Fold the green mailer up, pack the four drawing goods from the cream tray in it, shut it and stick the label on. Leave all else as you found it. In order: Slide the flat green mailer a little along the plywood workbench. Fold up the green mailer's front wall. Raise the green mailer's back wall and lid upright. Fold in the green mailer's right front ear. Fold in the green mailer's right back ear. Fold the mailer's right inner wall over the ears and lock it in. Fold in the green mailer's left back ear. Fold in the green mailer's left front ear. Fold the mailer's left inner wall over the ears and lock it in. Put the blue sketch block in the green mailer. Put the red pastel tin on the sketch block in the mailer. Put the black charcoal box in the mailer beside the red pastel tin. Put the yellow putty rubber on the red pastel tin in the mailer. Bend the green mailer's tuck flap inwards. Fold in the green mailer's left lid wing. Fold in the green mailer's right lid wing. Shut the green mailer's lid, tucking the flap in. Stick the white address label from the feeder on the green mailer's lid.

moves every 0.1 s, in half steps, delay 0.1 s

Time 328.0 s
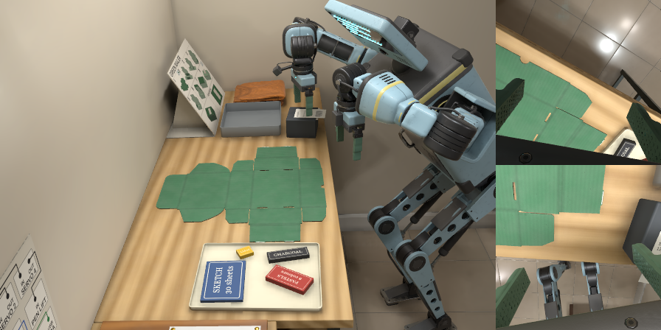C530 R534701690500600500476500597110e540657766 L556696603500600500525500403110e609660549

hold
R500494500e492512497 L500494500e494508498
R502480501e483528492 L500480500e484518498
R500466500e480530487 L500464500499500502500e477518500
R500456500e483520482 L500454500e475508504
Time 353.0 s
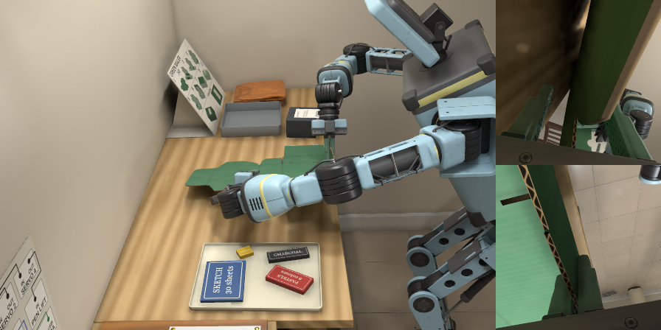C530 R551727642497585448600500494003e587677740 L490724612530529591502404529055e541680536

R501500498
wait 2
L500500500500500500460
L500500500500500500460
L500500500500500500460
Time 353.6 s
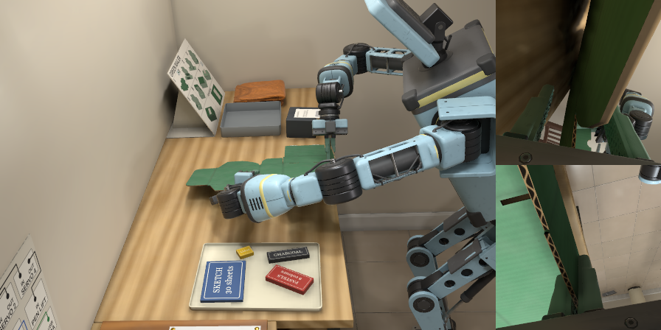C530 R551727642497585448600500494003e587677740 L490724612530529591502404529045e541680536

L500500500500500500470
hold
hold
hold
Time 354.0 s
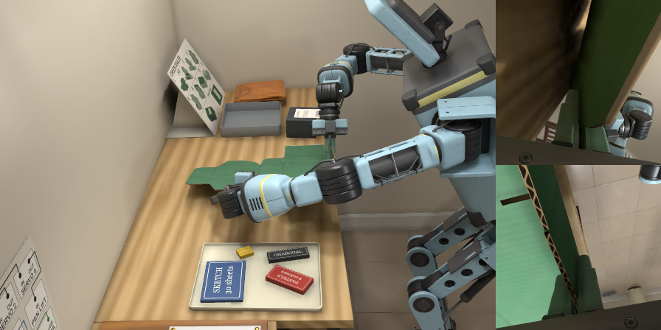C530 R551727642497585448600500494003e587677740 L490724612530528591502404529003e541680536

hold
R498502499500500500500 L497500500502502507500
R495506496503500500500 L497500500505504516500
R494510495506500499500 L496500499511506526500
R491514496510500500500 L496500499515508534500
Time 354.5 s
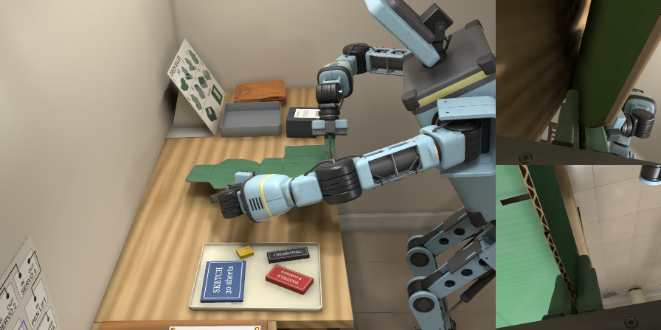C530 R551727642497586449600500494003e586677739 L490724612530528591507404527003e541680536

R489516494511502498500 L497498500516508542500
R489514494511502498500 L501498498515508546500
R489514494510502500500 L504498498516508549500
R489514494510502500500 L508500499516508552500e506498475
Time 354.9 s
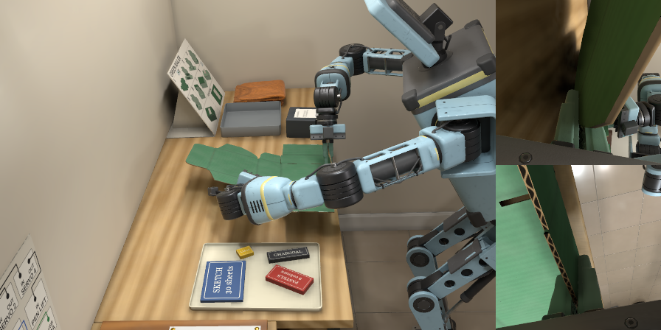C530 R549731641498590457600500494003e582676735 L489724612528527592536408516003e542682535

R489512494510502500500 L512502497515508556500
R489512494510502500500 L518502496516506559500
R488512496510500500500 L522502494516506559500
R488510496509500502500 L524504495516504559500
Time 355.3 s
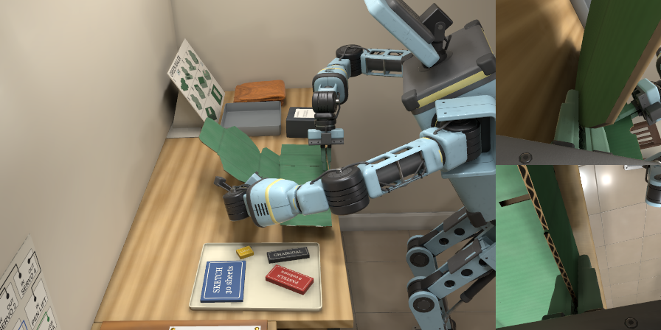C530 R547734640499594466600499494003e579675730 L491724611523527594570429503003e544682527

R490508497509502502500 L526506495515504556500
R494508495506502502500 L528504496512504554500
R494506495504500501500 L530502497510502550500e524504461
R494504498503500502500 L528502499508502546500
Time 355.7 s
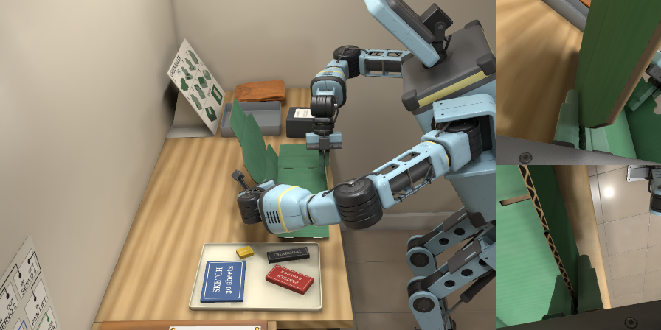C530 R546737640499596472600499494003e576674726 L496724609514526596593463496003e550685517

R497502498502500501500 L526502499506502539500
L522500501504502531500
L516500502504500521500
L512500501504500515500
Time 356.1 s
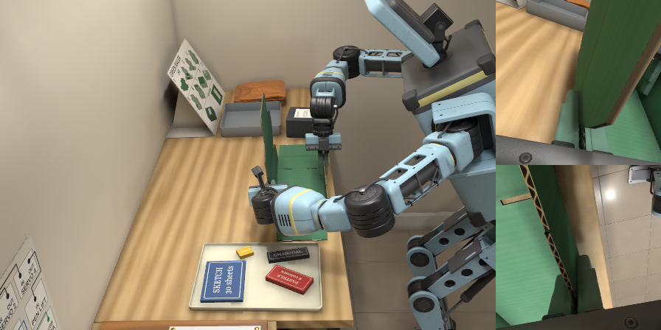C530 R545737639499596474600500494003e575674725 L501724609508526596600493494003e555685511

hold
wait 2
R500500500500500500500
hold
hold
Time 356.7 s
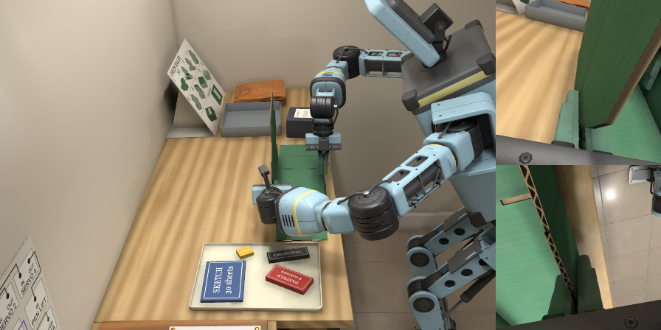C530 R545737639499596474600500494003e575674725 L502724609506526596600500494003e556685509

hold
R500500500500500500511
L502502501
hold
hold
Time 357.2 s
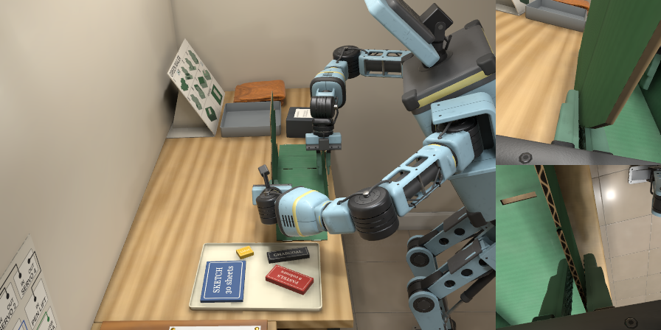C530 R545737639499596474600500493014e575674725 L502724609506525597600499494003e556685509

R500498500
R500488503 L500504500
R501468506
R504440511
R513426520500496500500
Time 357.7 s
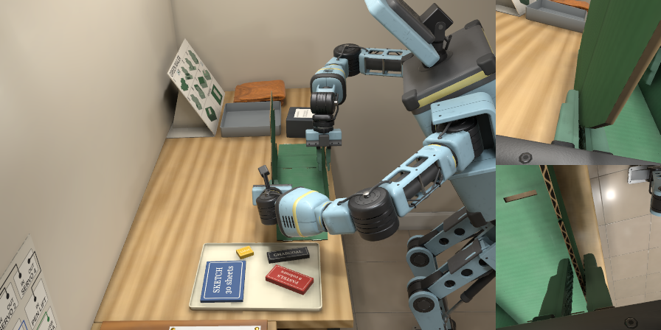C530 R545732640498596474600500494014e576672725 L502724609506525597600499494003e557686509

R526438539502488501500
R542460561504478505500
R556482582507468508500
R562502591507464508500e567496575
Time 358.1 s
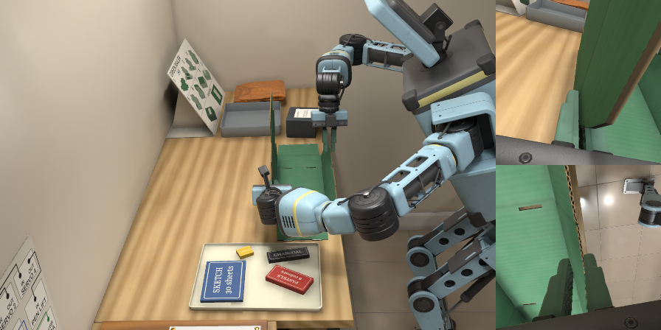C530 R552720651498597475600503505014e581666734 L502724609506525597600499494003e557686509

R555520586507466508500e569502569
R541540568506474505500e556514552
R519566544e532534527
R494576525501494498500e513538512
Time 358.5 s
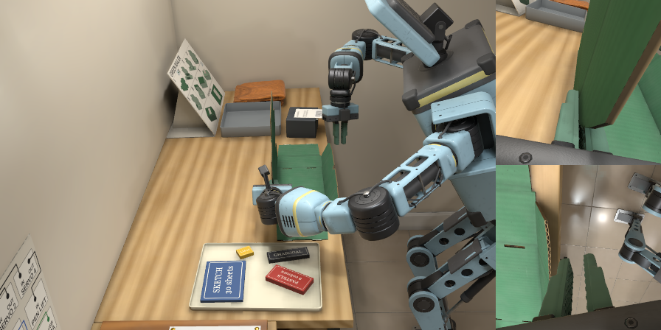C530 R562726667498598479596508527014e595667748 L502724609506525597600499494003e557686509

R467562518500494500500e498530499
R446538519502492501500e489516492
R434516518500486503500e482508484
R426504512501478506500e476502479
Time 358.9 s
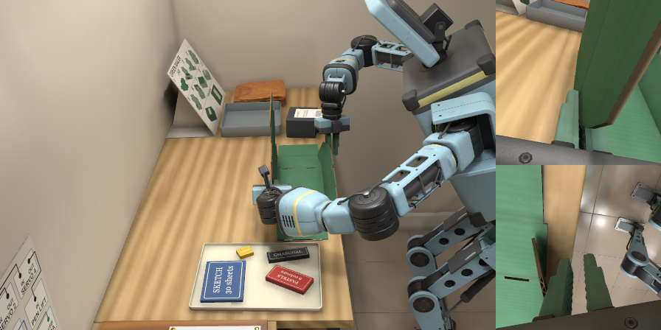C530 R554738671499598479594508532013e595673748 L502724609506525597600499494003e557686509

R424500498501472508500e466500469
R430500480501466508500
R438500459501464508500
R453500442500464507500
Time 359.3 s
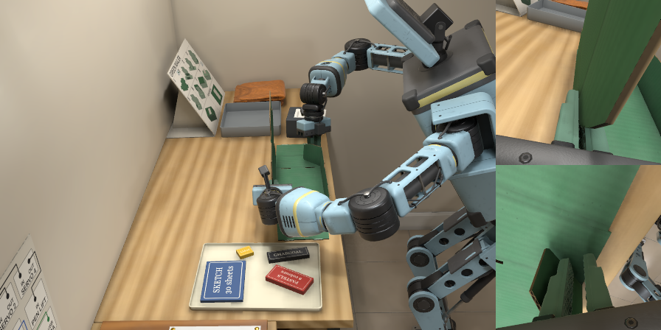C530 R539738669499598479584512553013e588674742 L502724609505525597600499495003e557686509

R474500431499464504500
R498500426500464503500
R521500426499464504500
R534500435499466504500
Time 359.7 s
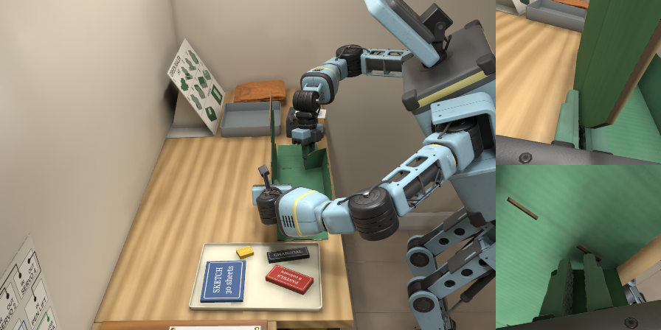C530 R535738654502598479566515574013e579675730 L502724609506525597600499494003e557686509

R538500453499468504500
R532500471499476502500e494496491
Re496492495
R495492504500504500500
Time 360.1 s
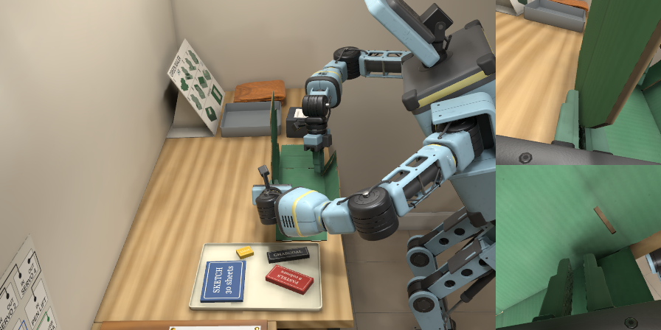C530 R542738646503598479549517585014e576675726 L503724609507525597600499493003e556686509

R477480520500518497500
R465462534500528497500
R466440542501526498500
R474428538501522498500
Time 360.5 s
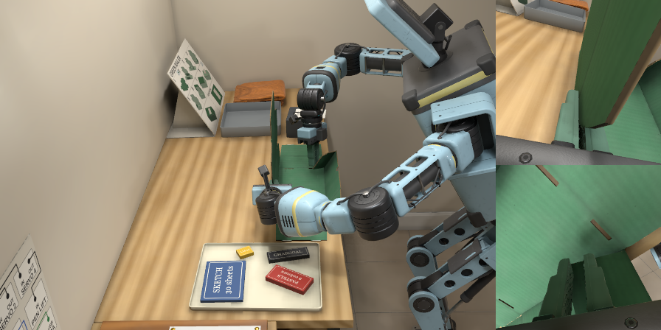C530 R537732651502598479561516578014e577672727 L503724609507525597600499493003e556686509

R483438530501516498500
R490458520501510498500
R496480509
hold
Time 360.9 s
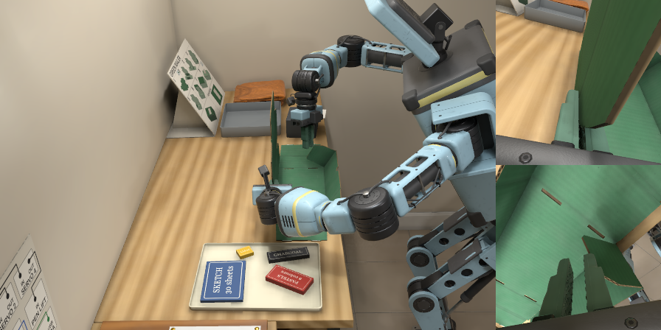C530 R534720656500598479569515571014e579666730 L503724609507525597600499493003e556686509

hold
hold
hold
hold
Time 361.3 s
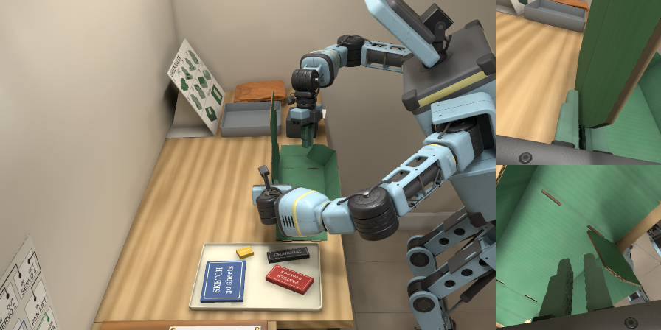C530 R534720656501598480569514571014e579666730 L503724609507525597600499493003e556686509

R493496522494490508500
R484494548487480518500
R474494575477470528500
R463498590469466532500
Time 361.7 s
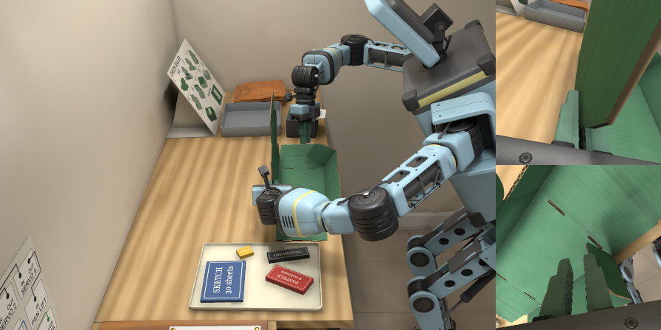C530 R532719663495596472560525576014e583667736 L503724609507525597600499493003e556686509

R444512588463476530500
R429530575458488523500
R420542557457492518500
R414546541458492516500e487560478
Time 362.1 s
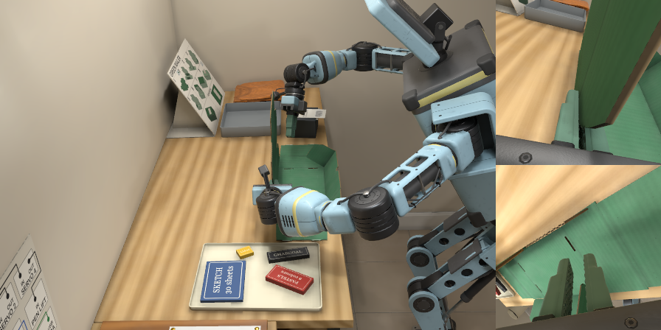C530 R519723680483581444540557571014e595678748 L503724609507525597600499493003e556686509

R415546517463494512500e466558455
R421544496470494510500e451554436
R448538466480496507500e458540443
R480528440
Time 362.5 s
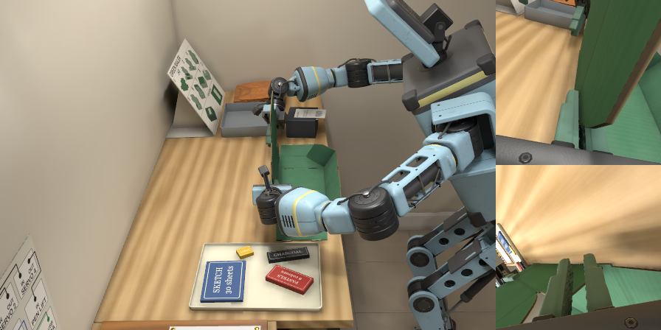C530 R501732683480563424532577555014e589691739 L503724609507525597600499493003e556686509

R515514446500498507500
R548506473502496514500
R564504491505496526500
R570500487510494540500
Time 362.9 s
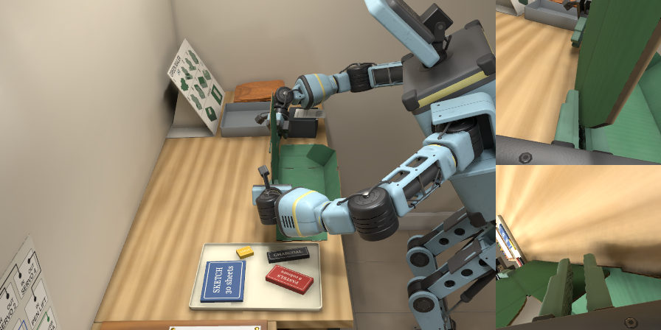C530 R507735674477560424524580555014e591695739 L503724609507525597600499493003e556686509

R562500471522492541500
R551500458535492536500
R538498446544494525500
R526500439548498513500
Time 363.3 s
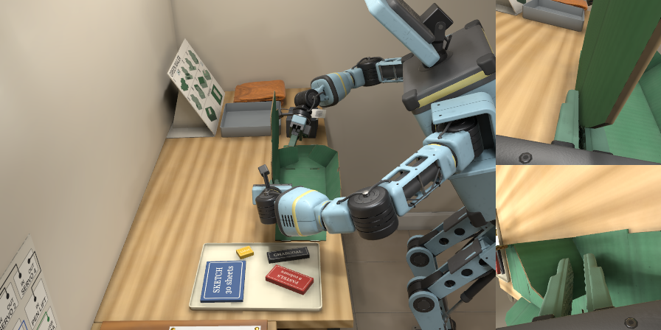C530 R519735668462565434499571571014e602694749 L503724609508525596600499492003e556686510

R506500435549504504500
R490500437549508502500
R473498440544508501500
R457498448537508500500
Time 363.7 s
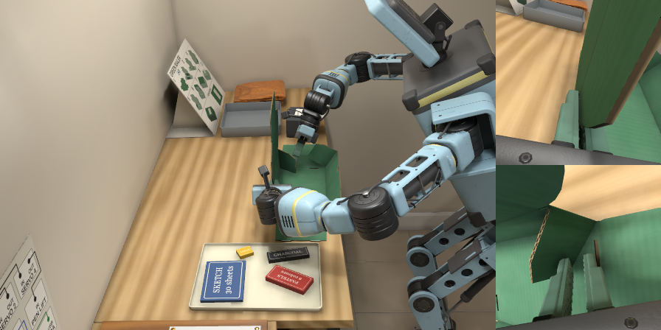C530 R520735654457582462498541591013e590686741 L503724609507525597600499493003e556686510

R453498462526506499500
R458500479514502501500e464480451
R476498492504500501500e484488478
R494496501
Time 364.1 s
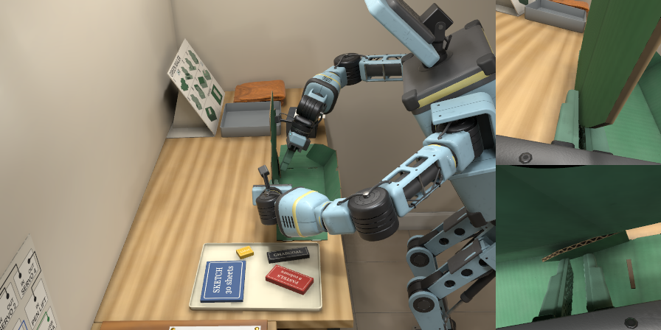C530 R512735647456587478501525597014e577681726 L502724609506525597600499494003e556686509

R516492512493500500500
R538484523483498500500
R546466532478496499500
R541444536477494500500
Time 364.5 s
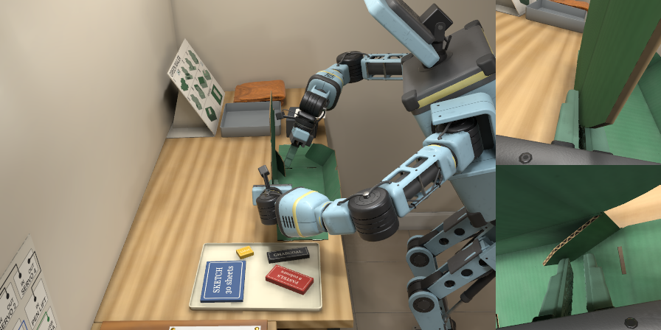C530 R517732651457585470500533594014e580681731 L502724609506525597600499494003e557686509

R530438530480494500500
R519448524484496498500
R509466514490498500500
R504486505
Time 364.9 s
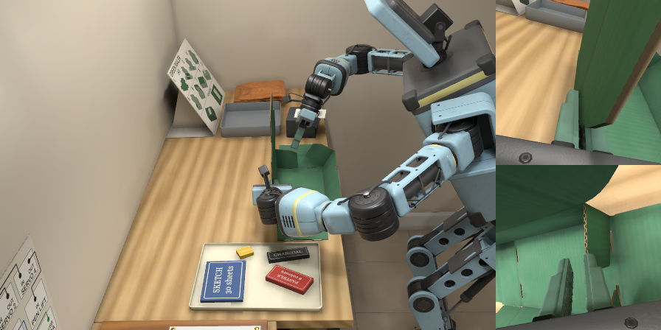C530 R522720657458580458498545589014e590679743 L502724609506525597600499494003e557686509

R500498500498500499500
hold
hold
hold
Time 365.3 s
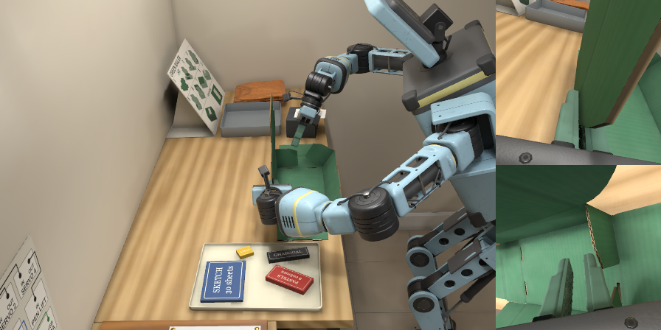C530 R523719657458580457497546589014e591678744 L502724609506525597600499494003e557686509

R500500503500502500540
R506494509496508492540
R513488520490518480540
R520478533484530471540
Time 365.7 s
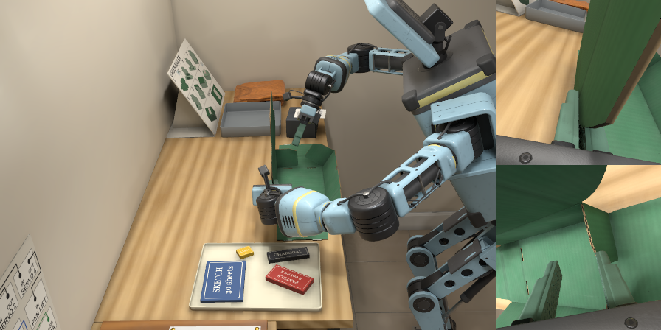C530 R524718659460581457503548588045e591678744 L502724609506525597600499494003e557686509

R528472543479540462540
R530470547478544456540
R530470547478544456529e529480524
R530470547478544456500
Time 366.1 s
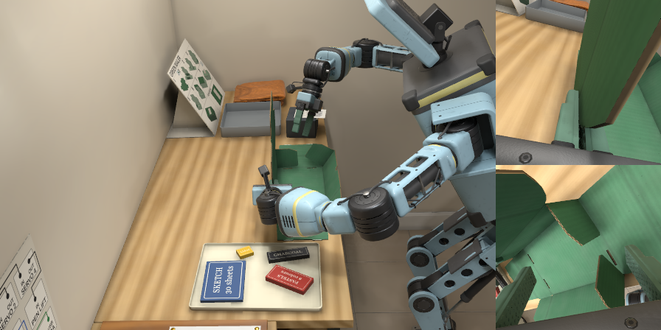C530 R529713668471585455543553573103e596676749 L502724609506525597600499494003e557686509

R530472550478544456500
R528484559478544456500
R525492566478544456500
R523498572479544454500
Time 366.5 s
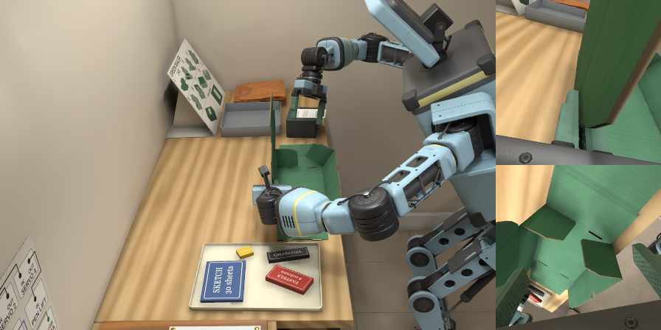C530 R536708680483584449579542544110e604673755 L502724609506525597600499494003e557686509

R524500575481544456500
R522502574481542458500 L500504497502500501500
R520504570482538461500e535498516 L500502497504500501500
R513516560488524473500e530498513 L499498494508500499500
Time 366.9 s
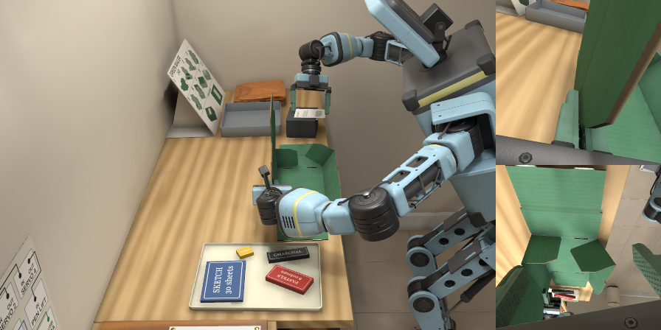C530 R540707696492580441598517510110e613674760 L503724609506524597600499494003e557686509

R505526546492512487500 L498492489513500500500
R502534537495504496500 L498488486520500500500
R500534533497500500500 L498486483522500501500
R498530519 L498486483522500501500
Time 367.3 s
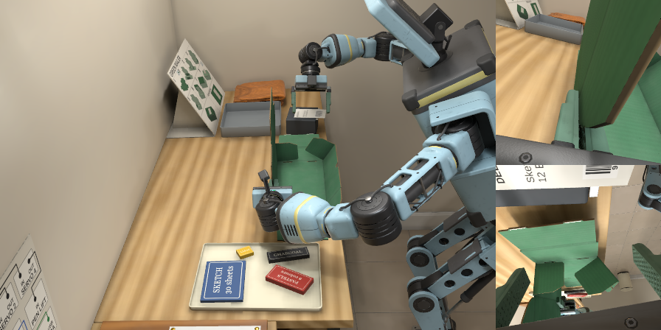C530 R542713706494577437600507500110e618675762 L503722607507514599600499494003e558688508

R498528503 L496488482523500500500
R497524490498500499500 L496488482523500500500
R499520482 L498490483520500500500
R498518473500500500500 L497494488516498499500
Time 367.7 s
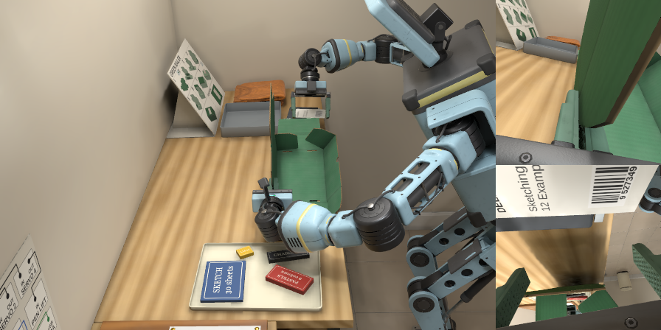C530 R541719706495576436600507501110e619678762 L502719603507499600600500493003e560693508

R497514468 L498498493510498500500
R497506458
R497500450
R496498455
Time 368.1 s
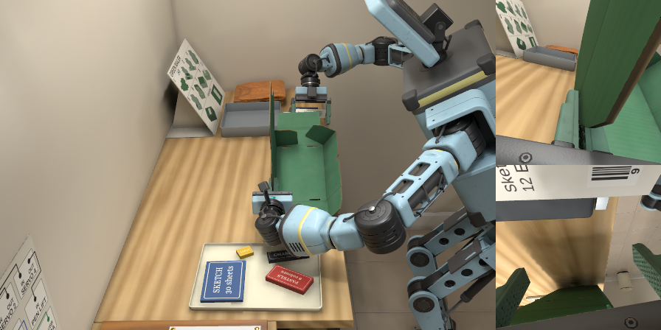C530 R541721698495577436600507501110e617679761 L502718602506495600600500494003e560694508

R498498469
R499500484
R499500494
hold
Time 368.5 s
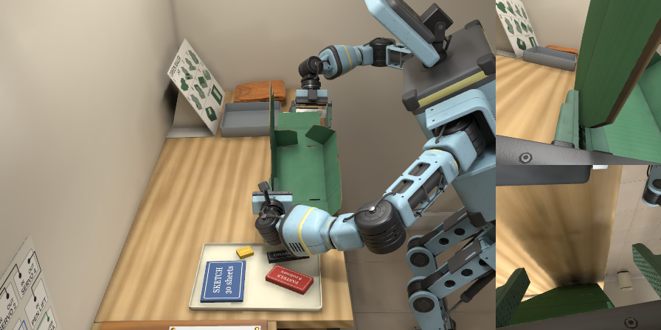C530 R541721693495577436600507501110e614679760 L502718602506495600600500494003e560694508

hold
R502496501499500504500 L499504502500500500500
R506492499500502510500 L499508504496500502500
R508488496501504516500 L500510507492500501500
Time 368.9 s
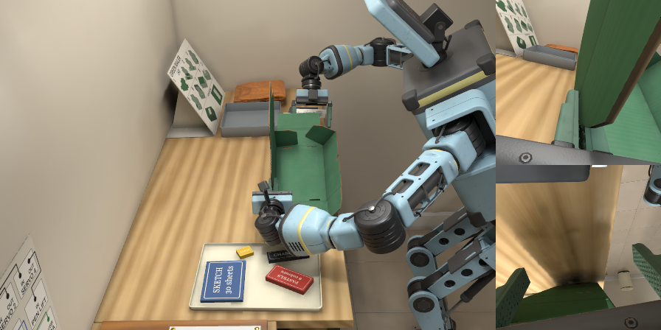C530 R541720693493576436600510500110e615679760 L502719603506496600600499494003e560694508

R510488493503504520500 L500512510489500502500
R510494487504506521500 L500514513486500502500
R510500480506508522500 L500516513483500502500
R509508474507510520500 L499516514483498502500
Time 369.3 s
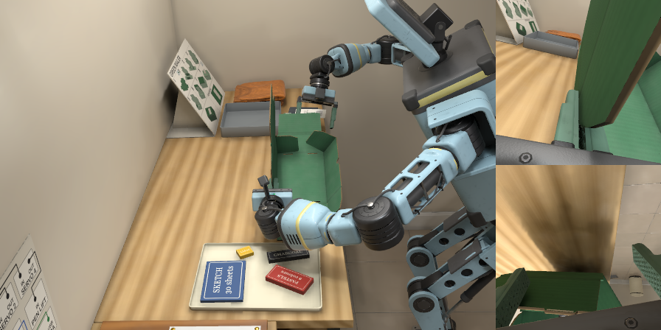C530 R543718690479576438597524497110e621679762 L503721605507507600600499493003e559692508

R508512469508510519500e514492505 L498518513480498503500
R508514463510512517500 L498518513480498503500
R506514459511516516500 L497516510483498502500
R506512452510518513500 L497510508489496502500
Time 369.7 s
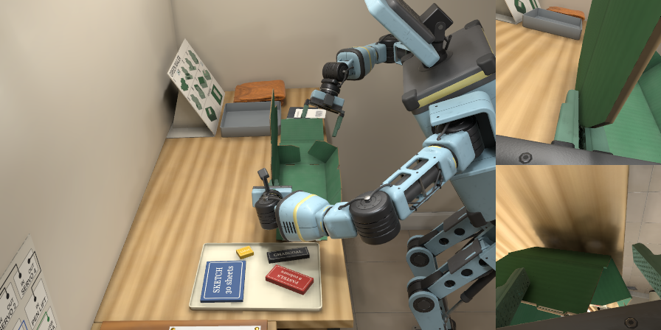C530 R545721683463576446592538490110e624678764 L503724608508521597600499492003e557688509

R504508448510518510500 L498504503
R502506447510520507500 L497504500499498502500
R501504446509522504500
R502500447510524503500 L497504500500498503500
